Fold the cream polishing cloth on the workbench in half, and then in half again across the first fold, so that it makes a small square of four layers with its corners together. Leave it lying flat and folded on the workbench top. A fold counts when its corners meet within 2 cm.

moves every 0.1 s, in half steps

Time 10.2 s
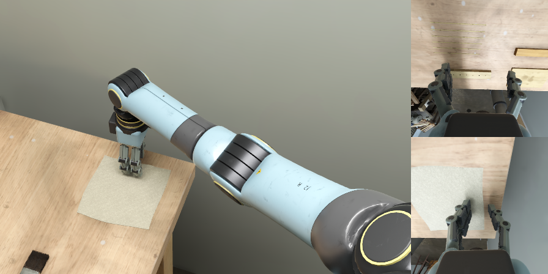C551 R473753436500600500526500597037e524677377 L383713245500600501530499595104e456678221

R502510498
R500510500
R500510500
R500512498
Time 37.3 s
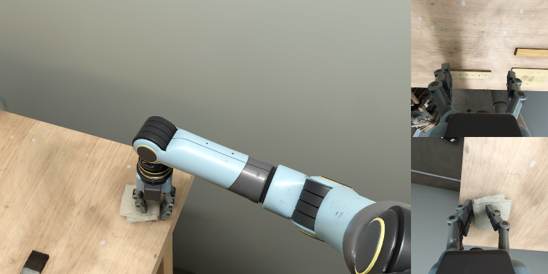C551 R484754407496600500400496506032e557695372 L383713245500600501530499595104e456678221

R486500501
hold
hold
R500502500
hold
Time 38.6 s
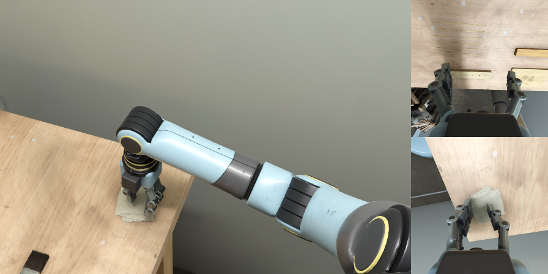C551 R477748407497600501414497550033e550695371 L383713245500600501530499595104e456678221

R469498499500588498500
R469500499500590498500
R469502497498592498500
R469502497498590498500
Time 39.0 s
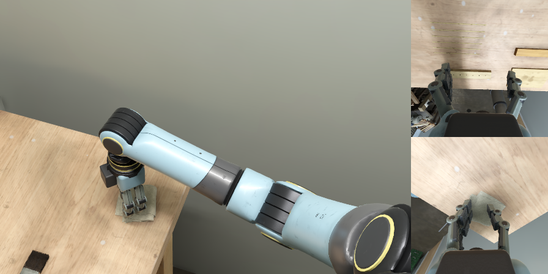C551 R470748407498600501461498592033e541696368 L383713245500600501530499595104e456678221

R470502497498586498500
R473504498500580498500
R477506499500572498500
R479504499500560498500
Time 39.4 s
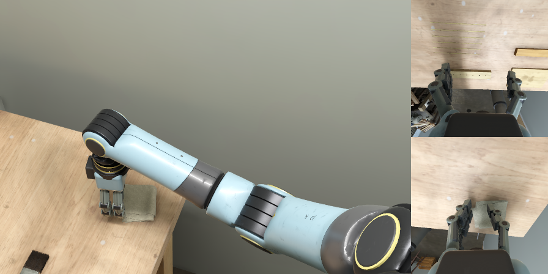C551 R465749406500600501519499598033e533695366 L383713245500600501530499595104e456678221

R485502499500542500500
R494502499500520500500
R500500500
hold
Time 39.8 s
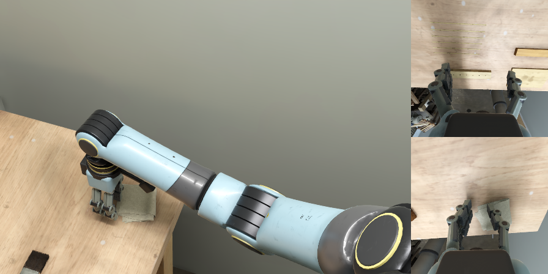C551 R463750406501600500537499593033e531694365 L383713245500600501530499595104e456678221

hold
R504500499500520500487
R504500501502540498500
R506500501503556495500
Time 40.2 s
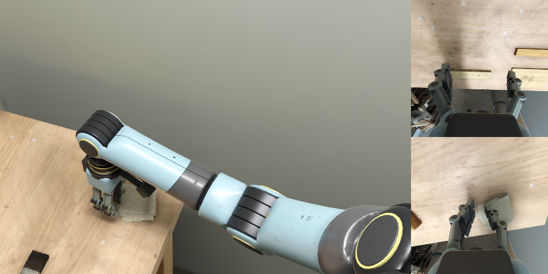C551 R463750406502600501554498584020e531694365 L383713245500600501530499595104e456678221

R506498499503566495500
R508500498503572495500
R508502500503576495500
R508504500503574495500
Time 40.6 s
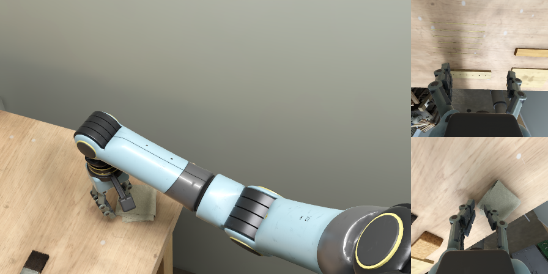C551 R465750406506600502589494546020e530694365 L383713245500600501530499595104e456678221

R506504499503570497500
R506504499502562498500
R506504499502550498500
R504502501502530498500
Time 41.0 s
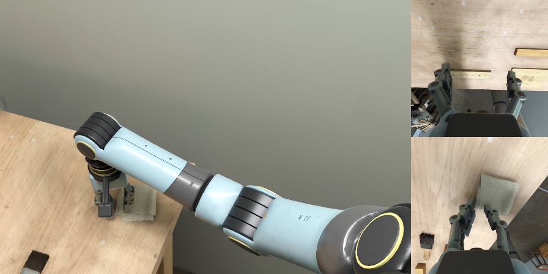C551 R466751406508600500599492510020e529694365 L383713245500600501530499595104e456678221

hold
hold
hold
R500502500
R500506500
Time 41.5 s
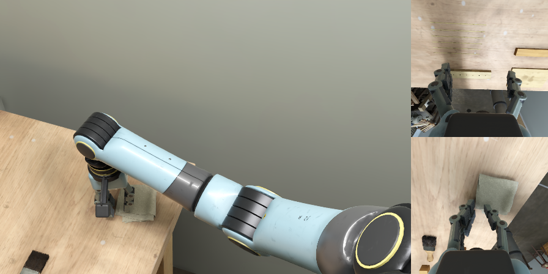C551 R466751406508600501600492505020e529694365 L383713245500600501530499595104e456678221

R500510500500498500500
R500510500
R500510500
R500508500
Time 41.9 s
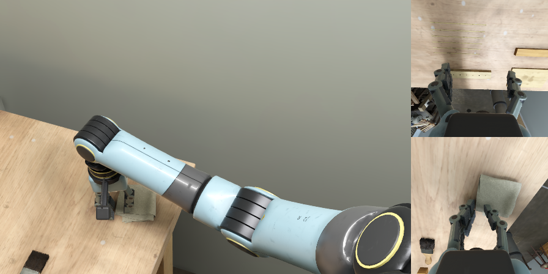C551 R466754406508600500599491506020e528694364 L383713245500600501530499595104e456678221

R500508500
R500510500
R500498500
hold
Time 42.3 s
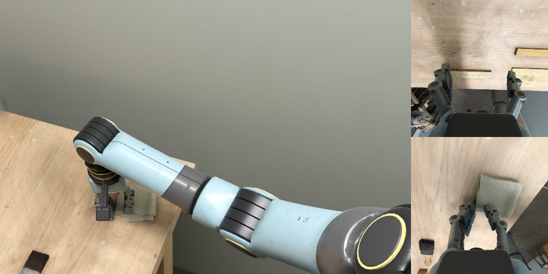C551 R465754406509600501599491506020e528694364 L383713244500600501530499595104e456678221

hold
hold
hold
hold
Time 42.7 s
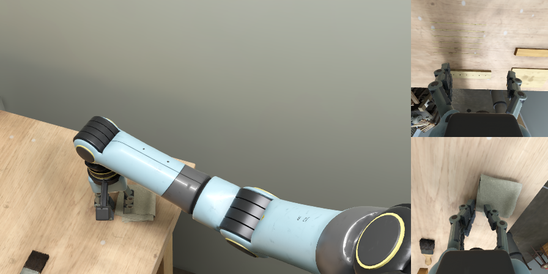C551 R465754406508600501599492506020e528694364 L383713245500600501530499595104e456678221

R502502502
R502502500500502498500
R502504500
hold
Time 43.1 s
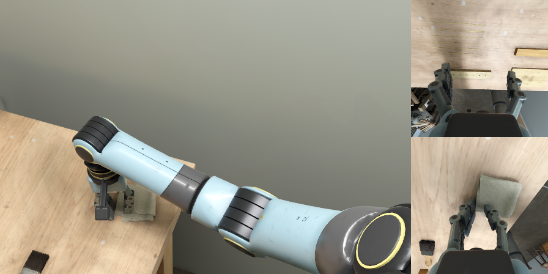C551 R466754407509600500599491505020e527694364 L383713245500600501530499595104e456678221

hold
hold
R502504500500500502500
hold
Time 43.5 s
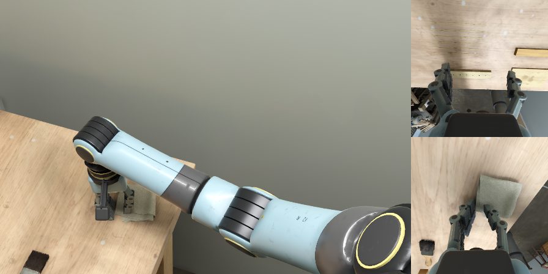C551 R466754407509600501599491505020e528694364 L383713245500600501530499595104e456678221

R502506500500500502492
hold
hold
hold
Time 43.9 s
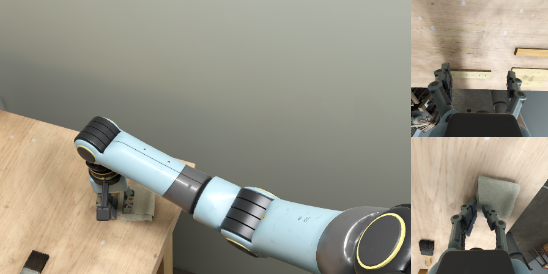C551 R466754407509600501599491505013e528694364 L383713245500600501530499595104e456678221

R500506498500500500493
hold
hold
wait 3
R500500500499500504500
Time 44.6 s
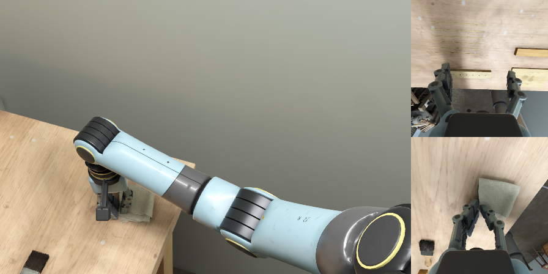C551 R466754407509600501599491505004e528694364 L383713244500600501530499595104e456678221

R502494500497500507500
R504486499498500509500
R506482499498500509500
R504486499
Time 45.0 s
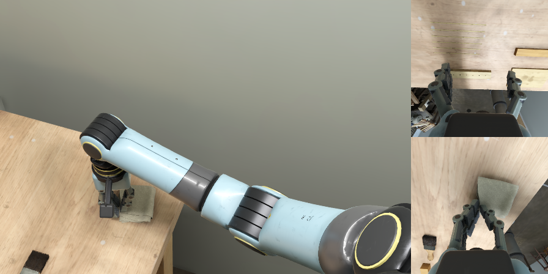C551 R466752406503600500600497505002e532695365 L383713245500600501530499595104e456678221

hold
hold
hold
R500498500500500500515
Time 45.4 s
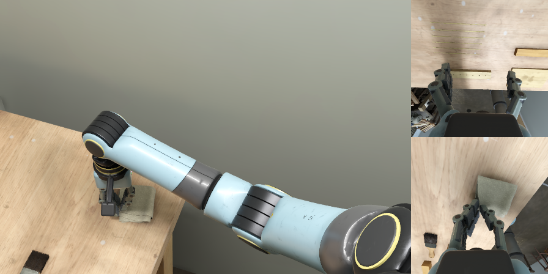C551 R466751407503600500600497505002e533695366 L383713245500600501530499595104e456678221

R500494500500496500528
R498492500500480500500
R496490499500462500500
R494494499500444502500
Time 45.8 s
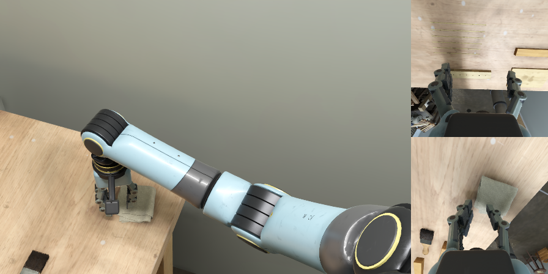C551 R466750407503600500598497519031e532694366 L383713245500600501530499595104e456678221

R494498499500434502500
R492500500500426502500
R490502500502424500500
R490502502502424500500
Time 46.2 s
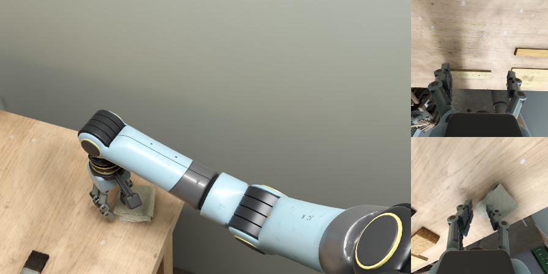C551 R464750407502600501576498565031e531694365 L383713245500600501530499595104e456678221

R492504500500428500500
R494506499500438502500
R496508499500450502500
R498504500500470500500
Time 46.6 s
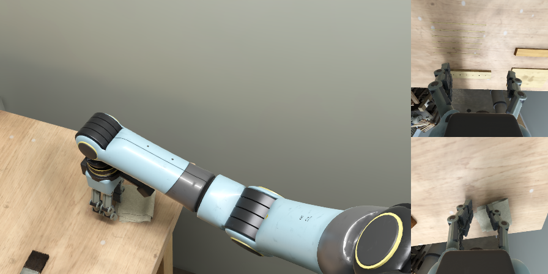C551 R462751407501600502540498592031e530694365 L383713245500600501530499595104e456678221

hold
hold
hold
R502502498
R500508498504500501500
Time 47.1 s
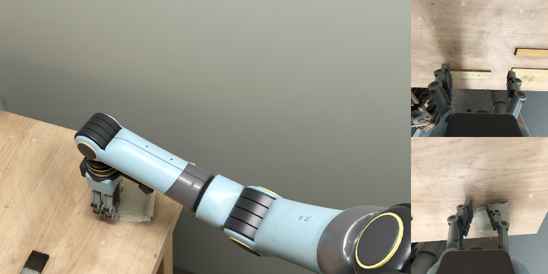C551 R462752407501600502536498593031e530694364 L383713245500600501530499595104e456678221

R500510498
R500510498504500499500
R500508500
R500510500
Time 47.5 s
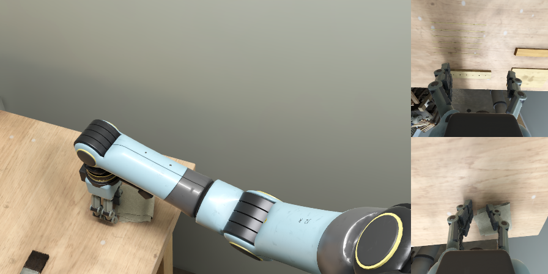C551 R462754407502600505536495593031e530695363 L383713245500600501530499595104e456678221

R500508500
R500498500
hold
hold
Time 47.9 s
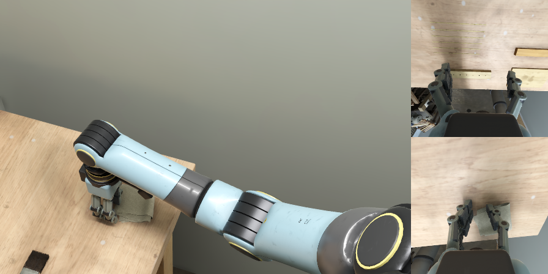C551 R462754407502600505536495593031e529695363 L383713245500600501530499595104e456678221

hold
R502500500
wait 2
R502502498498500500500
R502504500
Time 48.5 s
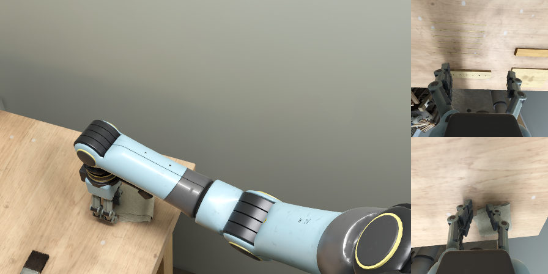C551 R462754407501600504536495593031e530695363 L383713245500600501530499595104e456678221

hold
hold
hold
R502506498
hold
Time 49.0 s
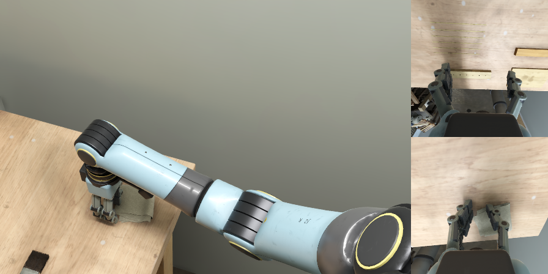C551 R462754407501600504536496593030e529695363 L383713245500600501530499595104e456678221

hold
hold
R502506500502502502500
R502506498505502505500
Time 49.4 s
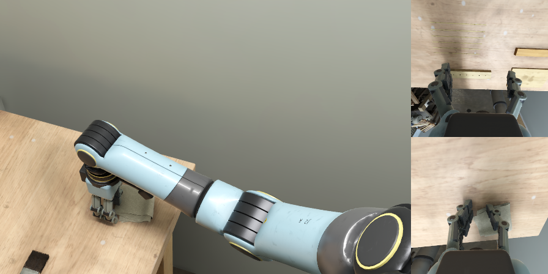C551 R462754407501600505536495593030e530695363 L383713245500600501530499595104e456678221

R502504498
R502504498500500502493
hold
R502506500
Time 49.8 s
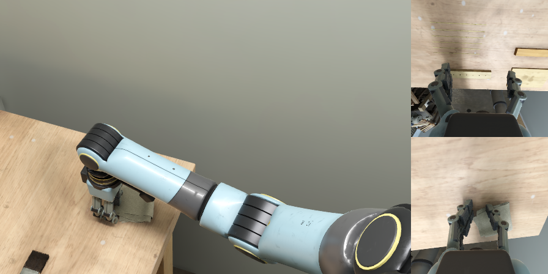C551 R462754407499600508536493593024e531696363 L383713245500600501530499595104e456678221

hold
R502506498498500500490
hold
hold
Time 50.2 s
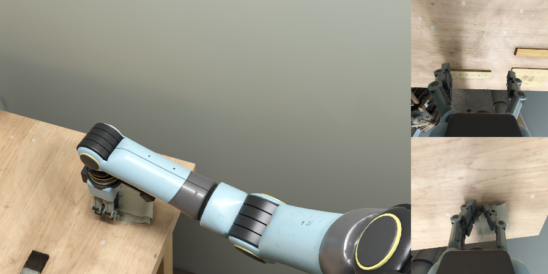C551 R462754407499600508536493593014e531696363 L383713245500600501530499595104e456678221

hold
R500508498500500500493
R500506498500500500493
hold
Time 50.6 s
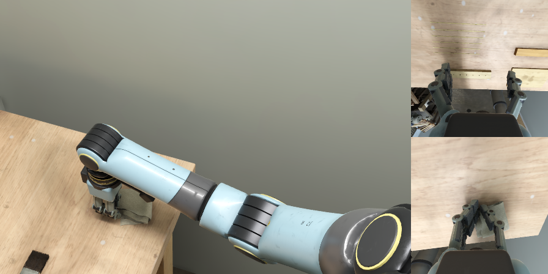C551 R462754407500600508536493593005e531696363 L383713245500600501530499595104e456678221

R502506498498500500495
hold
hold
hold
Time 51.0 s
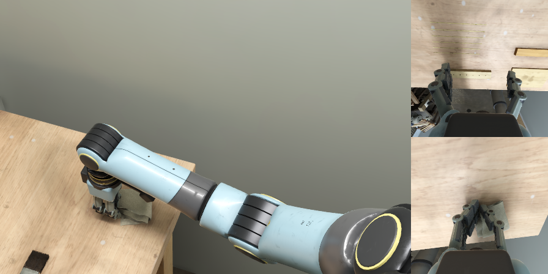C551 R462754407500600508536493593003e531696363 L383713245500600501530499595104e456678221

hold
hold
hold
R502498498
R506490499498498500500
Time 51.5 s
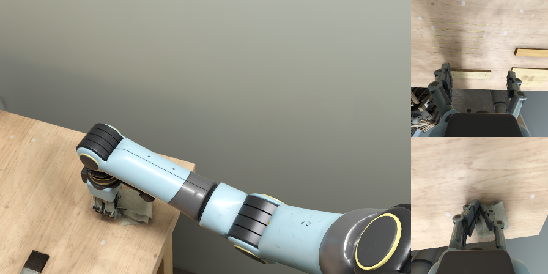C551 R462754406500600508536493593002e532696363 L383713245500600501530499595104e456678221

R510478500494498499500
R513472501491500496500
R508480500493500497500
R502492500
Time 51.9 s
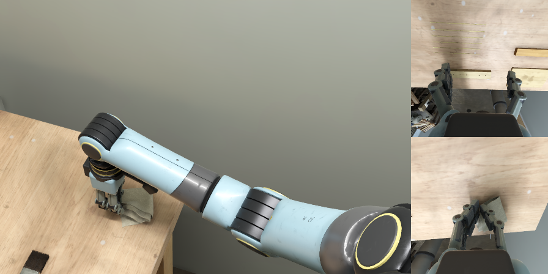C551 R464750407501600503536497593002e533695365 L383713245500600501530499595104e456678221

hold
hold
R502500500
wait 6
R510484498498500500500
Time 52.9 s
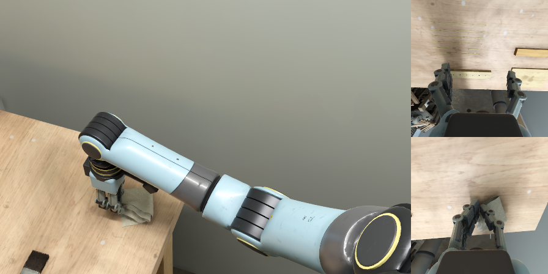C551 R464750407501600503535497593002e533695365 L383713245500600501530499595104e456678221

R518470498496500501500
R524466497494500501500
R523472495
R514484497
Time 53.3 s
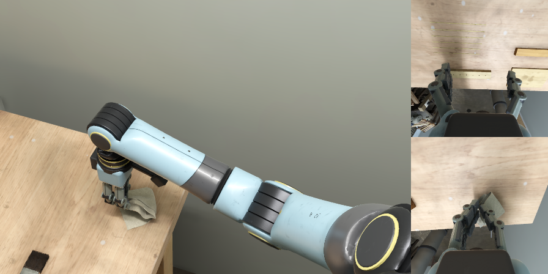C551 R468744406500600501536499593002e538695368 L383713245500600501530499595104e456678221

hold
hold
hold
R499506494498492500500
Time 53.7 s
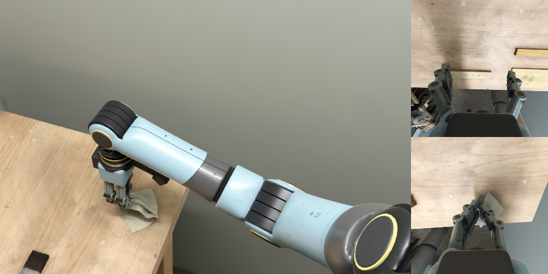C551 R469743406500600500536500593002e538694368 L383713245500600501530499595104e456678221

R497512488498484500500
R495518487500482500500
R493522487500482502500
R493526485500482502500
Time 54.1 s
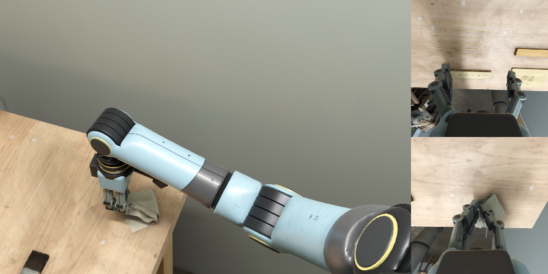C551 R467747404500600499524501597002e538696366 L383713245500600501530499595104e456678221

R495526487500482500500
R498526490500486500500
R498524492500490500500
R499514496500494500500
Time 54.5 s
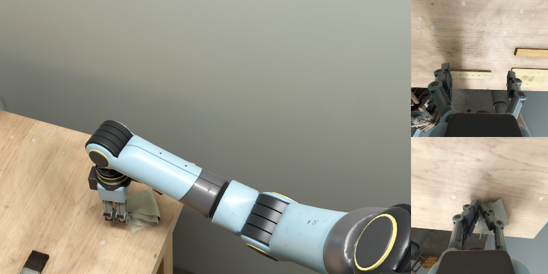C551 R467753401500600499514501599002e537697364 L383713245500600501530499595104e456678221

R500504498500498500517
hold
hold
hold
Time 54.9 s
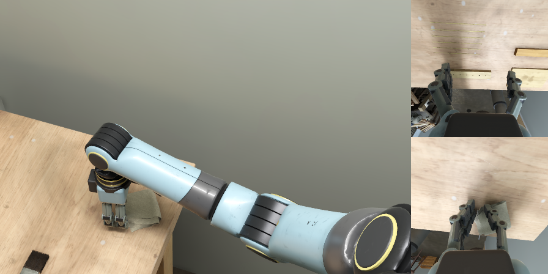C551 R466753401500600499513501599020e536698364 L383713245500600501530499595104e456678221

R502498500500500500516
R502496500
R500492500500500500514
R500484500
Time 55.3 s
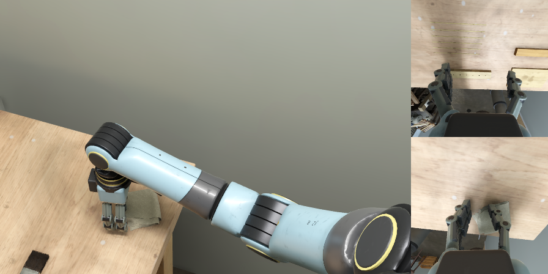C551 R466753401500600499513501599040e536698364 L383713245500600501530499595104e456678221

R500478502
R502484502
R502494500
hold
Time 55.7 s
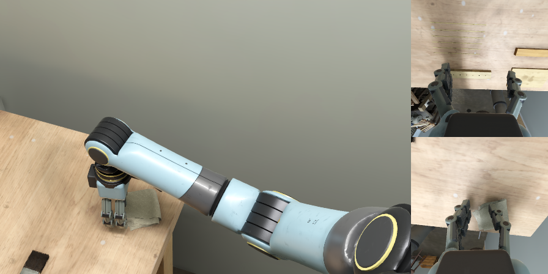C551 R467750401500600499513501599040e537697365 L383713245500600501530499595104e456678221

hold
hold
R496504499506494501493
R494508499510488500489
R494508499510488500500
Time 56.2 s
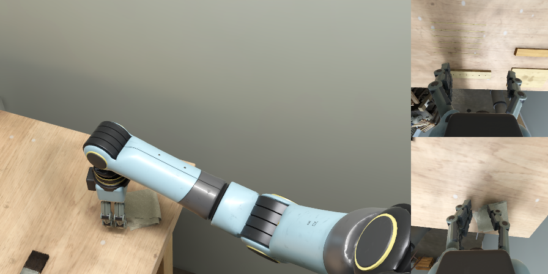C551 R466751401500600503509497600029e536698363 L383713245500600501530499595104e456678221

R494506501508492500500
hold
hold
hold
R502502500
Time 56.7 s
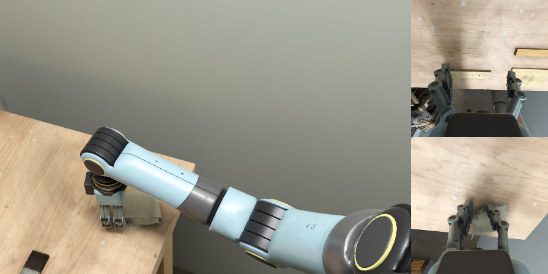C551 R465752401500600506505494600029e536699362 L383713245500600501530499595104e456678221

R502506500498500500500
R502510502496500499500
R502510502496500499500
R500510500
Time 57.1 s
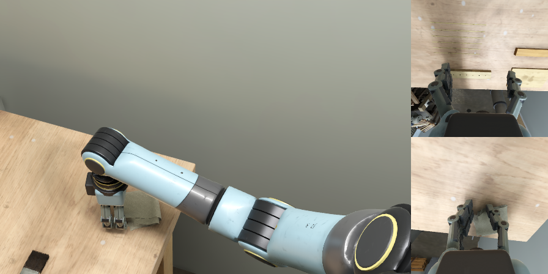C551 R465754402501600504505496600029e535698362 L383713245500600501530499595104e456678221

R500508500
R500498500
R502498500
hold
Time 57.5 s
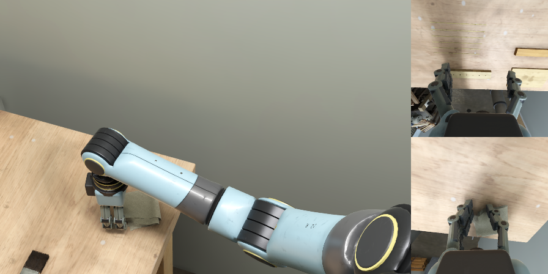C551 R465754402501600504505496600029e535698362 L383713245500600501530499595104e456678221

hold
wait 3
R500502500
R500502500500500502489
hold
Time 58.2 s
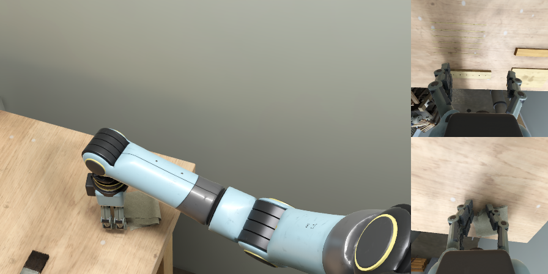C551 R465754402500600504505496600025e535698362 L383713245500600501530499595104e456678221

R502502500
hold
R502504498498500500489
hold
